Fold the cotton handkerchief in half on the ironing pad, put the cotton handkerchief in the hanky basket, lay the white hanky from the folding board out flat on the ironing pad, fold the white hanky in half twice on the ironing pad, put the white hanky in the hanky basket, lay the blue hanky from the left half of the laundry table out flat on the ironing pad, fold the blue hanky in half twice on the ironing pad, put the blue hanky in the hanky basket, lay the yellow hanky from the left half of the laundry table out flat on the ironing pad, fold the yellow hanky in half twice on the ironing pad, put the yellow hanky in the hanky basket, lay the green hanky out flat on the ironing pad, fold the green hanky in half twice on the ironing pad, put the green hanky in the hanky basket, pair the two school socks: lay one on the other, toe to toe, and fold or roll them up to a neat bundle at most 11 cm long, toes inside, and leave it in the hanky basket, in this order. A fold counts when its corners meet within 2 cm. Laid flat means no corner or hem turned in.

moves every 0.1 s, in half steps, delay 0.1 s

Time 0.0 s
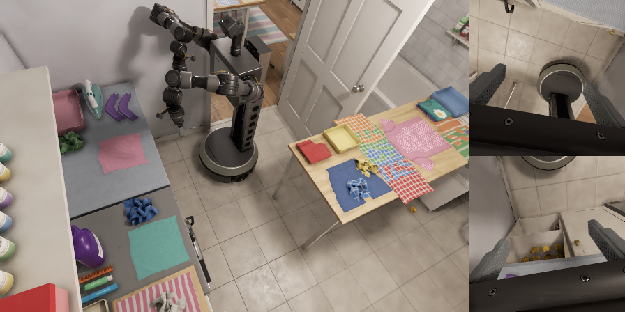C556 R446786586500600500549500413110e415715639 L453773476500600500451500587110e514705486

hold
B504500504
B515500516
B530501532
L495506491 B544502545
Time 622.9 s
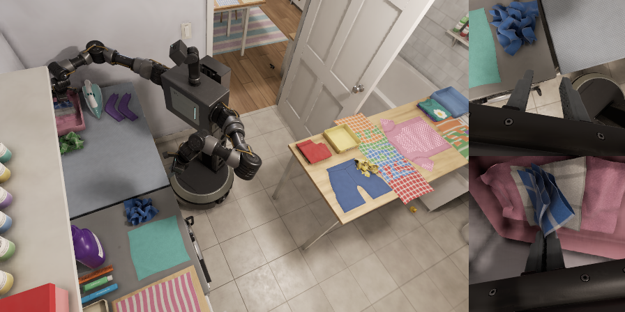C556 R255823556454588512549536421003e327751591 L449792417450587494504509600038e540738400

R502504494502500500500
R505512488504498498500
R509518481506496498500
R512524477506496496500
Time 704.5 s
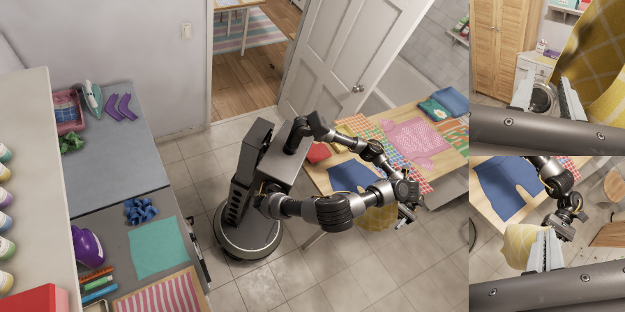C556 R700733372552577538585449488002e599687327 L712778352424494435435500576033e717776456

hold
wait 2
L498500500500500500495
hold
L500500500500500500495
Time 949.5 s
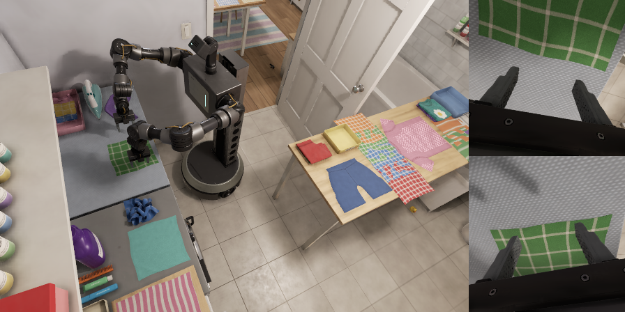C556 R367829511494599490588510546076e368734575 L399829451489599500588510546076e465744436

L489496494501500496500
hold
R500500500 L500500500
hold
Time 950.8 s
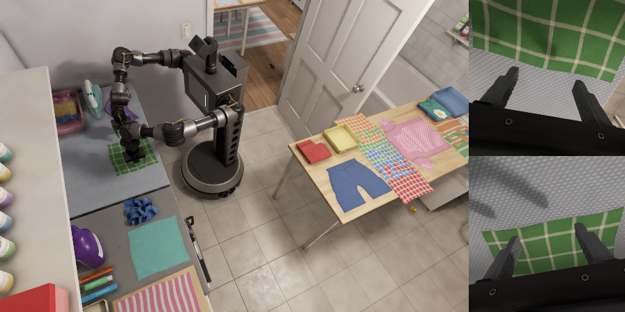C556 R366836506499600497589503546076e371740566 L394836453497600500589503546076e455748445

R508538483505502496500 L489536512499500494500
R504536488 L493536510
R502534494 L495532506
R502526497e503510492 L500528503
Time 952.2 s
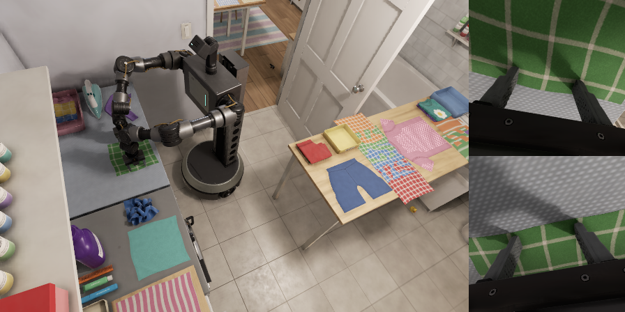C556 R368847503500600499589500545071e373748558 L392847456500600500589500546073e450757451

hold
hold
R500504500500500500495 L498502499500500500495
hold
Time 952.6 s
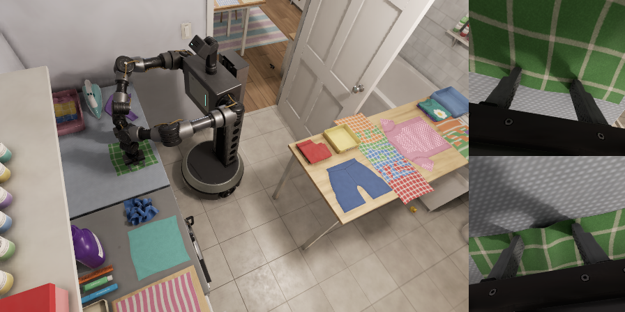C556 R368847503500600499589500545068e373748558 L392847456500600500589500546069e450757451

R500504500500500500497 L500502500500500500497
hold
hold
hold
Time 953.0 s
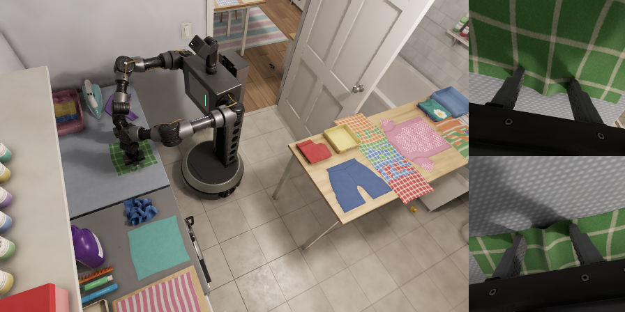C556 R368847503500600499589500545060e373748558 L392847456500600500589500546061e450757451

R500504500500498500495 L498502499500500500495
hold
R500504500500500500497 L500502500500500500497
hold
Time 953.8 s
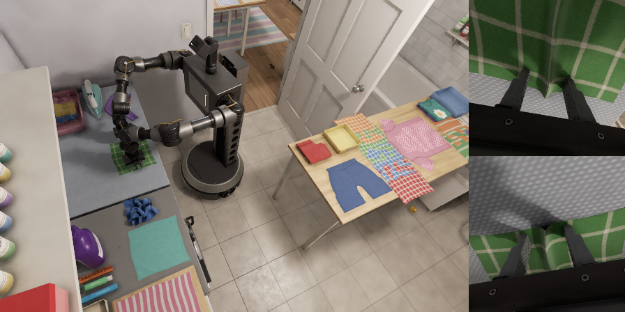C556 R368847503500600499589500545048e373748558 L392847456500600500589500546048e450757451

R500504500502500501495 L500502500500500500495
hold
R500504500500500500497 L500502500500500500497
hold
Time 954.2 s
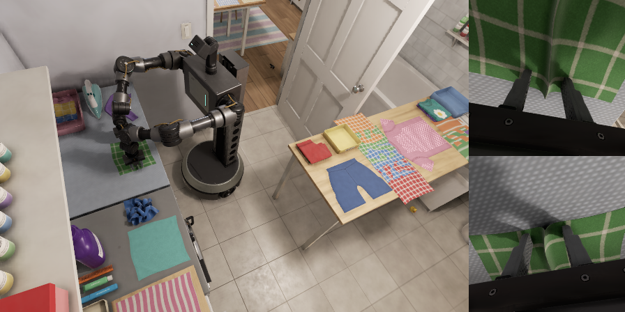C556 R368847503500600500589500545040e373748558 L392847456500600500589500546040e450757451

hold
hold
R500504500500500500495 L498502499500500500495
hold
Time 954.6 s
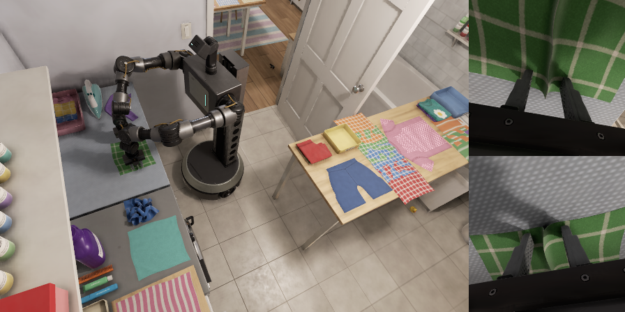C556 R368847503500600500589500545035e373748558 L392847456500600500589500546035e450757451

R499504502500500500497 L500502500500500500497
hold
hold
hold
R498504499500500500495 L498502499500500500495
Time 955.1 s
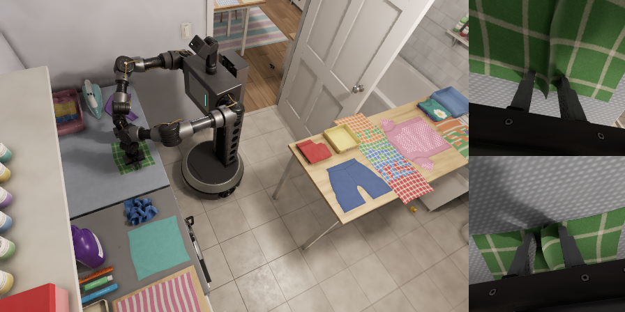C556 R368847503500600500589500545033e373748558 L392847456500600500589500546032e450757451

hold
R500504500500500500497
hold
R499504502500500500495 L500502500500500500495
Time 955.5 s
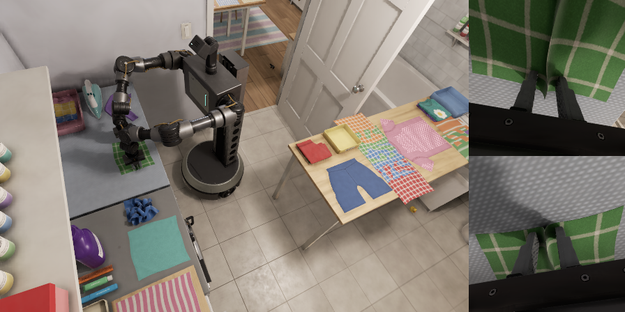C556 R368847503500600500589500545025e373748558 L392847456500600500589500546027e450757451

hold
R498504499500500500497 L500502500500500500497
hold
hold
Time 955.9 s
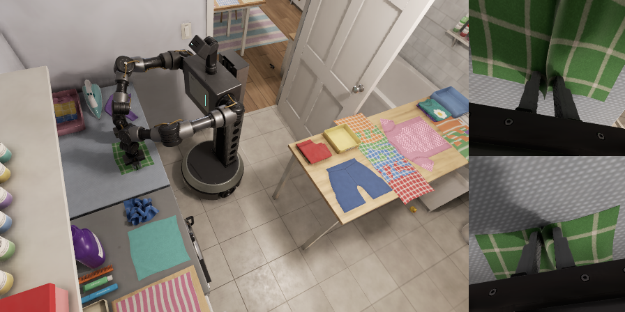C556 R368847503500600499589500545018e373748558 L392847456500600500589500546020e450757451

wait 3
R499504502500500500495 L498502499500500500495
hold
R500504500500500500495 L497502500500500500495
R500504500500500500496
L500502500500500500495
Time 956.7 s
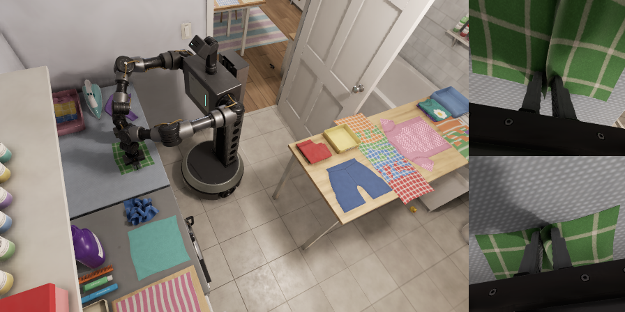C556 R368847503500600499589500545014e373748558 L392847456500600500589500546015e450757451

hold
hold
hold
R497504500500500500497 L500502500500500500497
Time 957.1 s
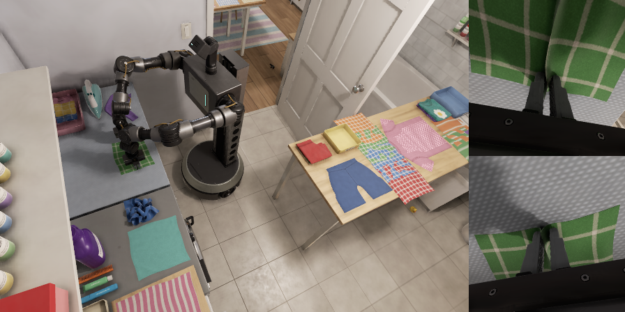C556 R368847503500600499589500545010e373748558 L392847456500600500589500546010e450757451

hold
R500504500500500500497 L498502499500500500497
hold
hold
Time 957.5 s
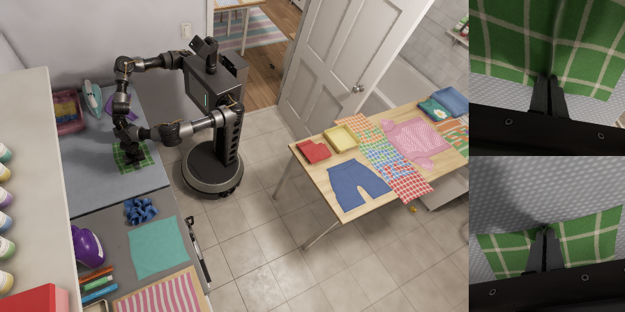C556 R368847503500600499589500545002e373748558 L392847456500600500589500546002e450757451

hold
hold
R500504500500498500504 L500502500500500500504
hold
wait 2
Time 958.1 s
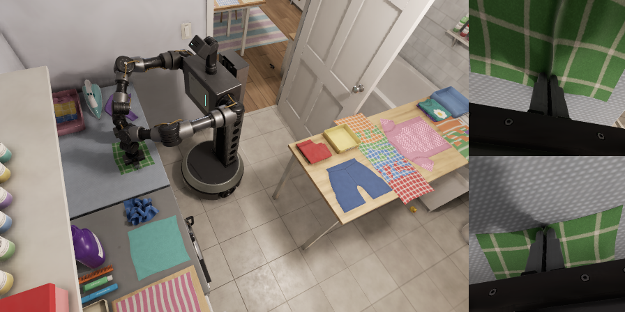C556 R368847503500600499589500546002e373748558 L392847456500600500589500546002e450757451

hold
R500490500 L500490500
R500476500 L500476500
R500458500 L498458499
R502448501 L500446500
R500442497500502503500 L498442496499502502500e505458504
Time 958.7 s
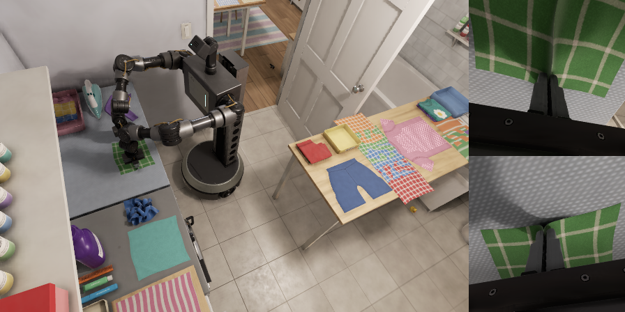C556 R368842502500600499589500546002e373745559 L392842456500600500589500546002e450754451

R496444492 L494444491498502503500e508456503
R492446487499502504500 L492446484496502505500
R492448484497500508500 L492446481498500506500
R493446482497502508500 L490446480497502508500
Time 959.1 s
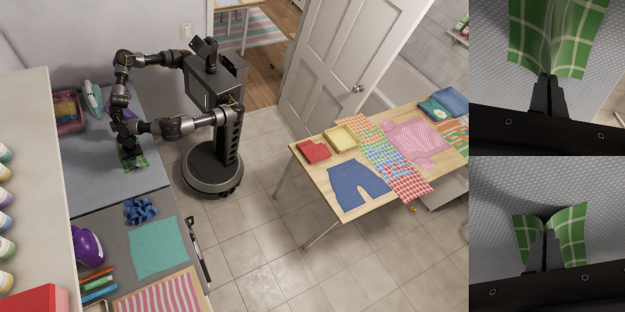C556 R367831501498600499589502545002e375738559 L391831454498600498589503545002e452746451

R493448480497502508500 L487448478497502508500
R492462471496504509500e522474487 L486462469496504509500
R489474462494504511500 L481474458494504511500
R489490454494506511500 L480490447494506511500
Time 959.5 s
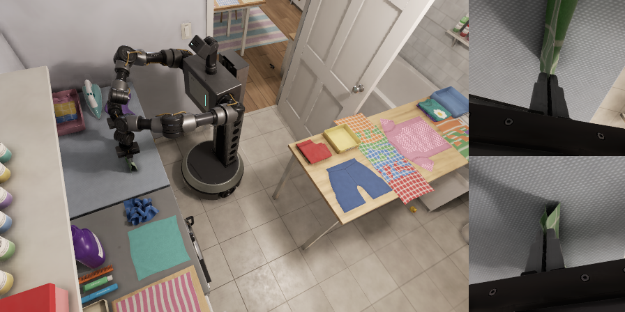C556 R365821497492600496590509543002e379732558 L388821449492600496590509543002e454740451

R489498452494508511500 L479500444494506511500
R489504454494506511500 L480504447496506509500
R490504460496506509500 L481502456496506509500
R494502471497504508500 L486500469497504508500
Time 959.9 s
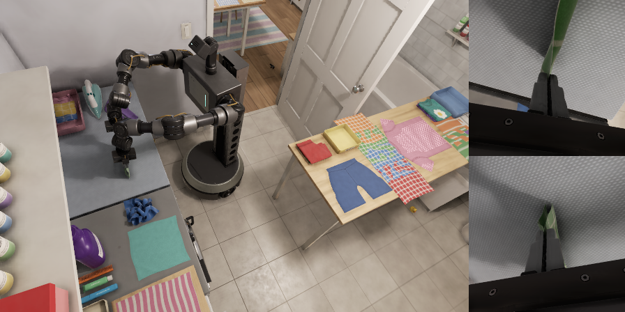C556 R363820487485599493591517539002e384733551 L384820438485599494591516539002e455741449

R497500480 L491500478496504505500
R499500492498502503500 L496500489498502503500
R498500499
hold
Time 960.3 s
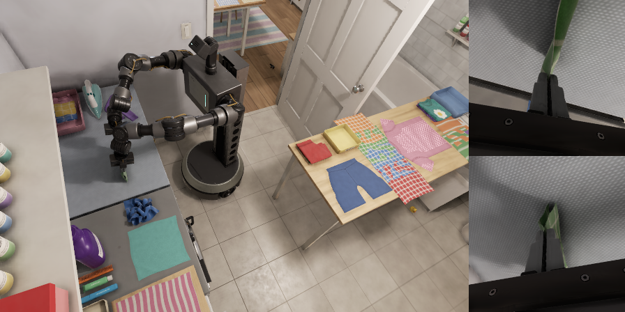C556 R362820483481598492591521536002e386735547 L381820433481598492591521536002e456742448

hold
hold
hold
R509502504500500503500 L509504502499500502500
R518506509498500506500 L520506507498500506500
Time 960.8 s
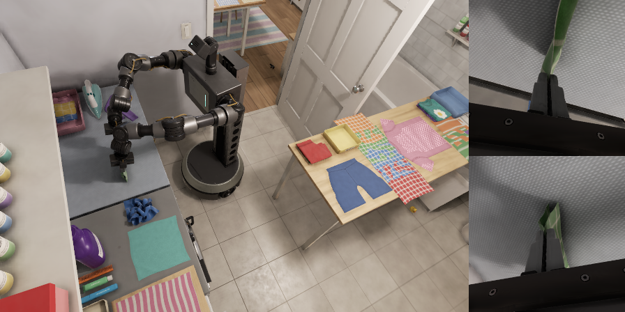C556 R362820483480598492591521536002e386734547 L382820433481598492591521536002e456742447

R529508512496500509500 L530508513497500510500
R538510513494500511500 L536510515496500512500
R541512516495500514500 L539514514495500514500
R538516516495500514500 L539516514495500514500
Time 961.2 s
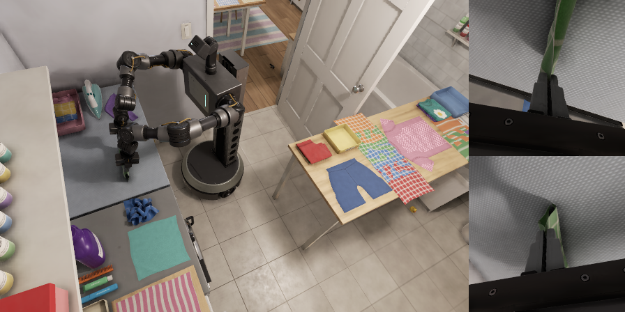C556 R367822485475596490590527535002e385733550 L387822435475596490589527536002e464741439

R535518516495500514500e504492498 L538516516495500514500e549504462
R535520516494500515500 L535518516494500515500e544506465
R536522515494500515500 L535522514494500515500e541510468
R533522512494500515500 L530524513495502516500e536514472
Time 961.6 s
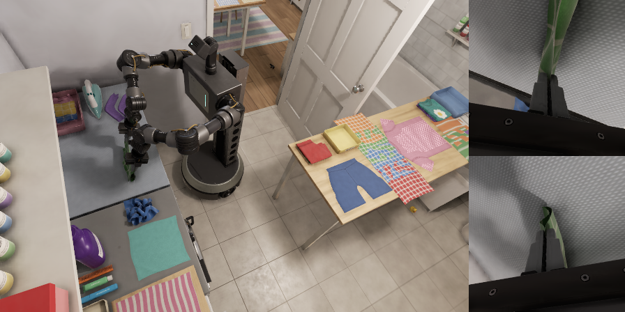C556 R375825488465592486586538534002e385732550 L394825438465592485586538534002e474742430

R520516507 L520516507e523510482
R505506504499500504500 L508506503499500504500
R499502502
R499500502
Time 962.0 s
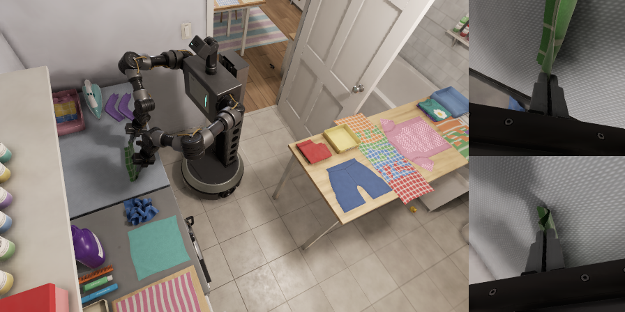C556 R379828489458589483583545533002e387733547 L399828440458589484583545533002e479744426

hold
hold
R514510505497500508500 L514510505498500506500
R524522511495500514500 L524522511493500512500
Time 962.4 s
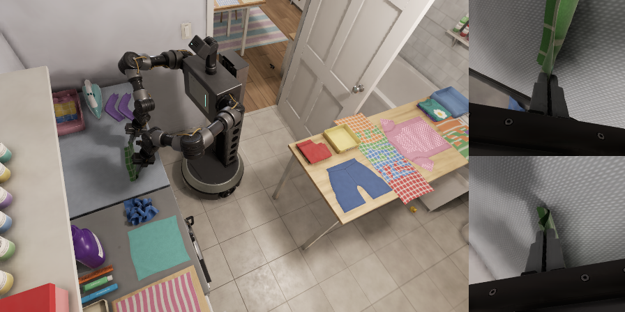C556 R379828490458589483583545533002e387733547 L399828440458589483583545533002e479744426

R533528512494500515500 L533528512492500517500
R532528511494500515500 L532528511494500515500
R530530513494500515500 L530530513496500515500
R528532513494500515500 L528532513495500514500
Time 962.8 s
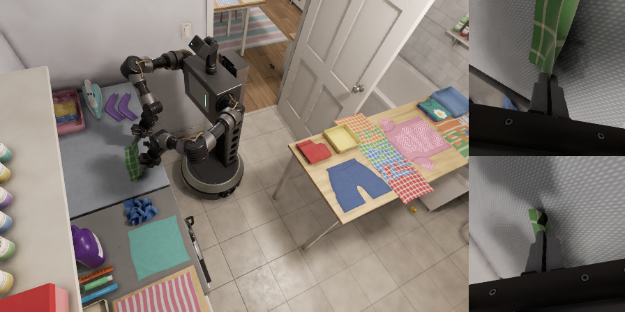C556 R385833492450584480578554531002e391736542 L404833442449584479578555531002e484749422

R528532513495500514500 L529532512495500514500
R530530513496500512500 L530530513495500514500
R529526512497500510500 L530528510494500511500
R526524509498500509500 L524524511497500508500
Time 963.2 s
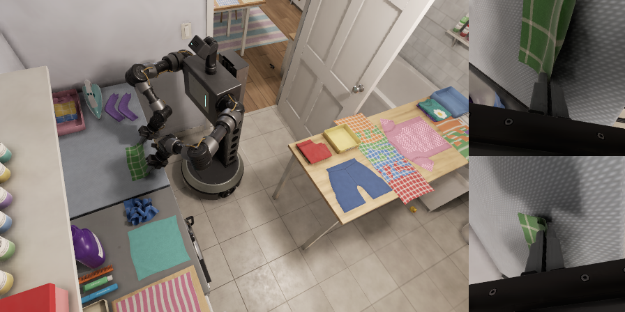C556 R391840494442578476572563528002e398742534 L410840445442578477572563529002e488756419

R520520507498500506500 L518520509498500506500
R512514507499500504500 L512512507
R506506505499500502500 L508506503
hold
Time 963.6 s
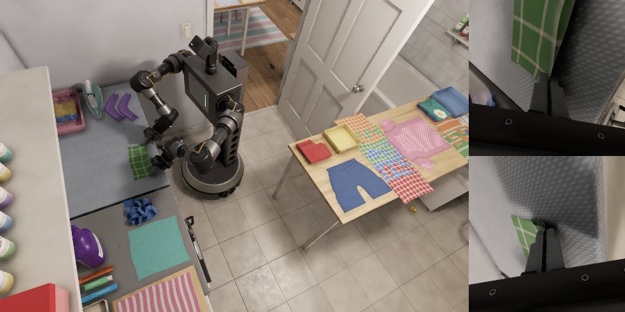C556 R395844496438575475569567528002e403746529 L415844446438575475569567528002e490761417

hold
R500500500
hold
hold
hold
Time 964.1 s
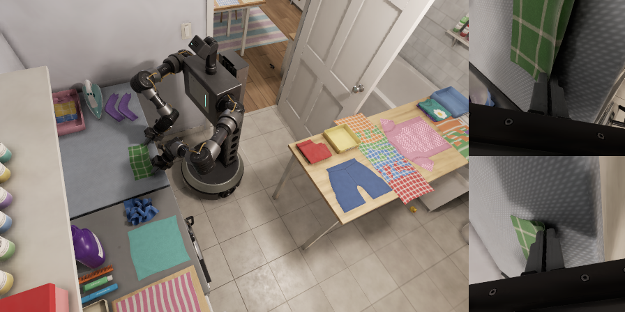C556 R395844496438575475569567528002e404747529 L415844446438575475569567528002e491761417

L499500502
hold
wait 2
R500500500500500500514
R500500500500500500512
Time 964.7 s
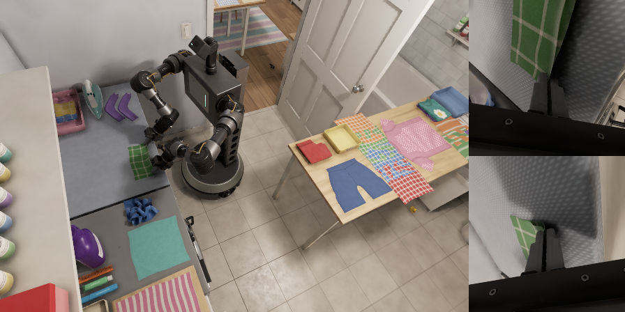C556 R395844496438575475569567528002e404747529 L415844446438575475569567528002e490761417

hold
hold
R500502507500500500500
R498500516
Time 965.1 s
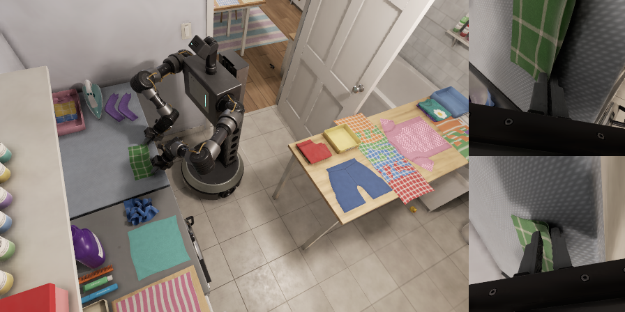C556 R395844496438574475569567527014e404746529 L415844447438575475569567528002e490761417

R495500526e498492503
R490498533
R488494536
R487492538e493482510
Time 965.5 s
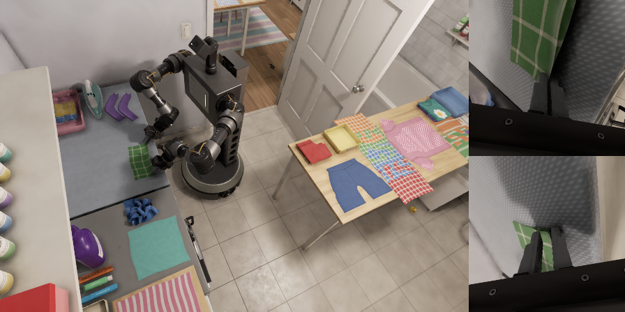C556 R394844500438574475569567527014e403745530 L415844446438575475569567528002e490761417

R482488527501498498500e492474514
R475482506502496497500
R461476488503492492506
R450472477506486489500
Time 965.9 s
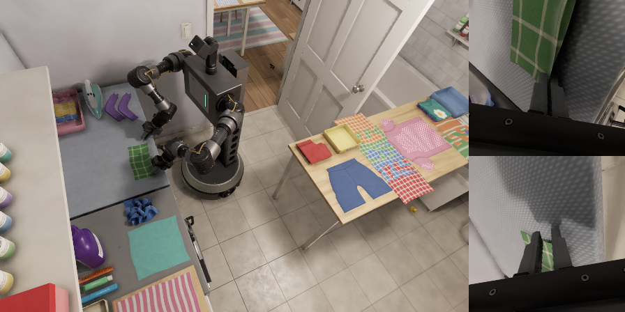C556 R391841505439575475569566529014e400740533 L415844446438575476569567528002e490761417

R442466474507482488511 L497500500
R442462471507478488500
R449464472507474490506
R458466473506468492500
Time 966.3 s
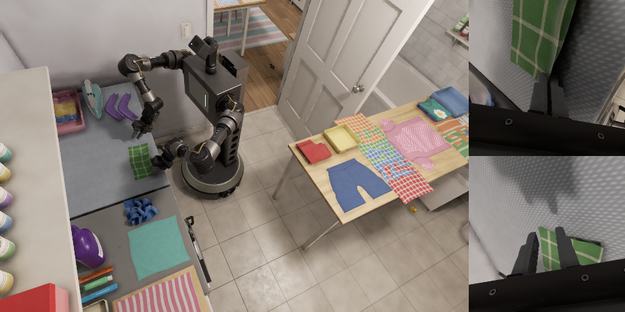C556 R379835500448581472570559540025e385734548 L415844446438575475569566528002e490761417

R466468475506464495506e464478561
R468468476506464495500
R471468476508464496506
R471470476507464498500
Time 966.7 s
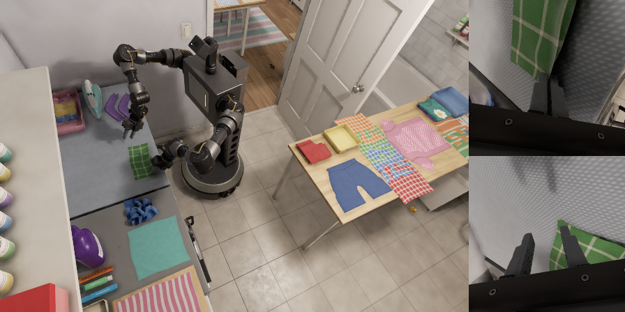C556 R372828495460585465561553558037e377730561 L415844446438575475569567528002e490761417

R471472476505464496506
R472472477505464496500
R475476476506464499500
R481482476505464504500e489510512
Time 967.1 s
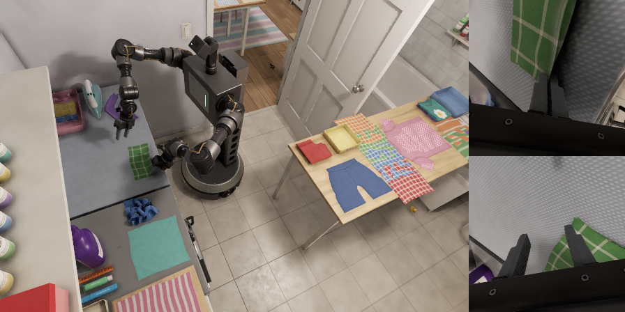C556 R365822490472587460545549575049e373729569 L415844446438575475569567528002e490761417

R485488476506464505505e490514507
R486494475506464505500
R486494475505464506500
R489496474504464508500
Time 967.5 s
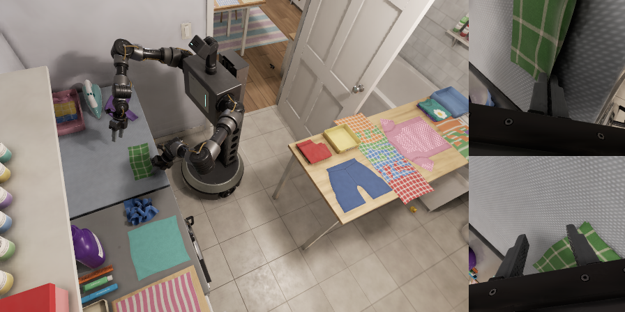C556 R362819485480589458523546586054e372731570 L415844446438575475569567528002e490761417

R491494476504464508505
R491496476505466506500
R489496474505466506500
R488496476504466508500e505512484
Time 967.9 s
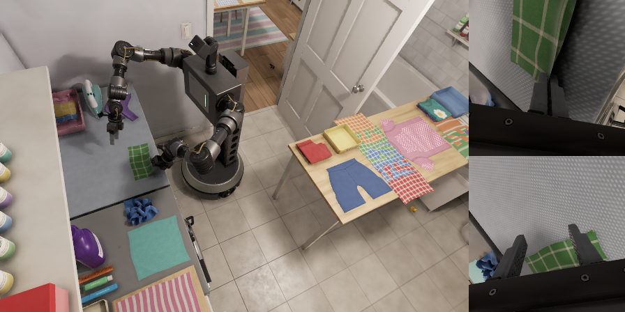C556 R359819480486589457498543590059e373732567 L415844446438575475569567528002e490761417

R490496477504466508500e503516482
R490496480505468506500
R493496482504476505505
R495496486502482504500
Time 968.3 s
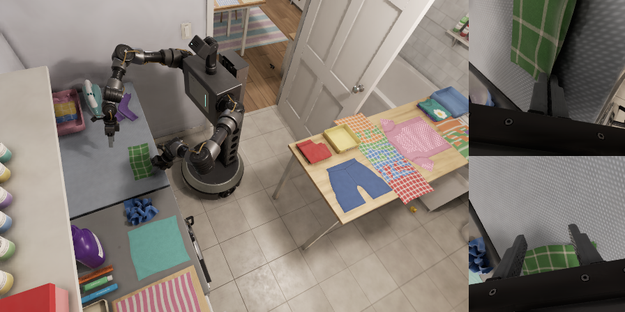C556 R357818475492590458474539588059e374734563 L415844446438575475569567528002e490761417

R498498493500490503500
hold
hold
R500500500500500500500
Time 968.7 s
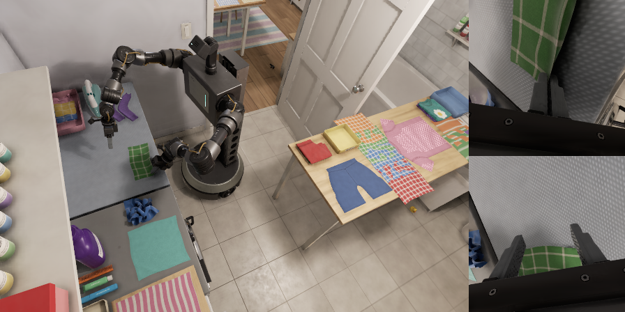C556 R356817473494591458466538586064e375734561 L415844446438575475569567528002e490761417

hold
R500500500
hold
hold
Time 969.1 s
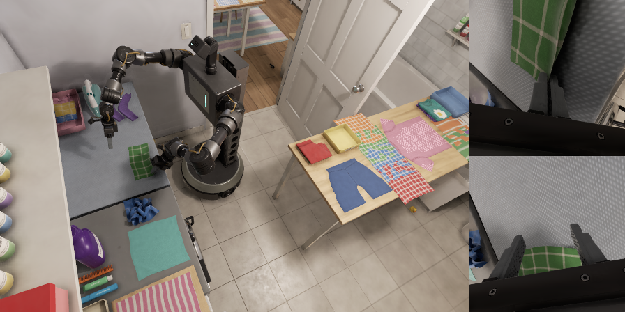C556 R356818473494591458466538586064e375734561 L415844446438575475569567528002e490761417

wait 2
L498500499 B499500500
L494500495 B497500500
L490498493 B494500500
L487498490499500502500e499496502 B491500500
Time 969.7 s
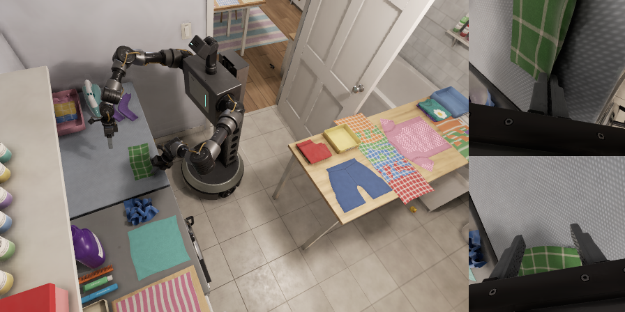C556 R357818474494591458466538586064e376734562 L414845446438575475569566528002e491761418

L484498488 B489500500
L481498486 B488500500
L478498483 B487500500
L476500482 B486500500
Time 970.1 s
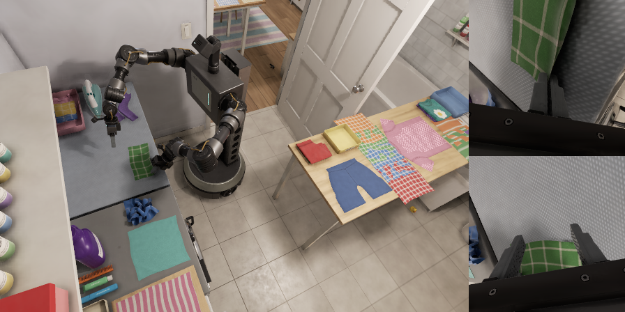C556 R360817476494591458466538586064e379734564 L415844446438574475569567528002e494761420

L476500482 B485500500
L476500482 B484500500
L476500482 B485500500
L478498483 B486500500
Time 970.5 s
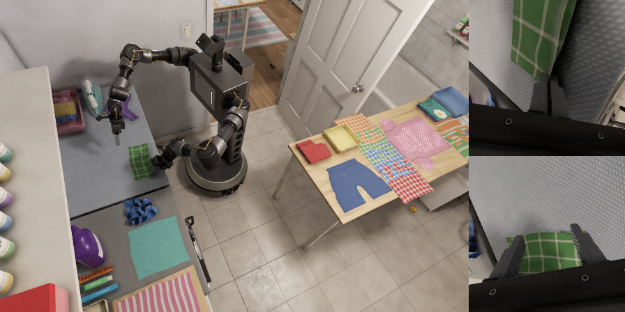C556 R365818480494591458466538586064e385734568 L415844446438574475569567528002e498762424

L478500483 B487500500
L479500484 B487500500
L484498488 B490500500
L487498490e492492504 B492500500
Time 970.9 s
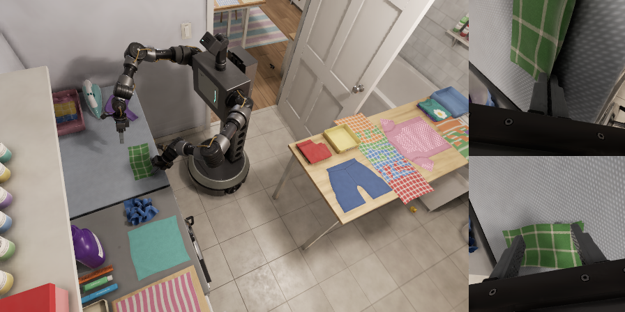C556 R370818483494591458466538586064e389734571 L415845447438574475569567528002e502763428

L489500492e492496501 B494500500
L492500494e497500500 B496500500
hold
hold
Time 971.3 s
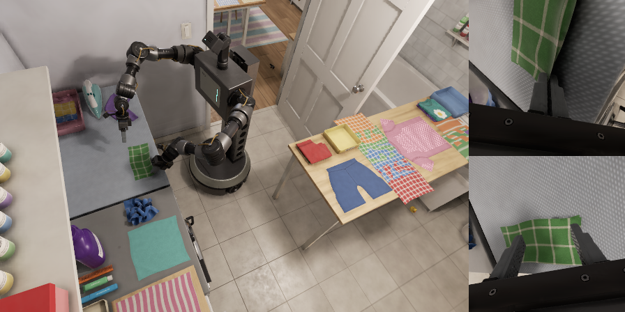C556 R373818485494591458466538586064e392734573 L415844447438574475569567528002e503762430

hold
hold
hold
L499494502493504502500
R501498498 L499490502486510505500
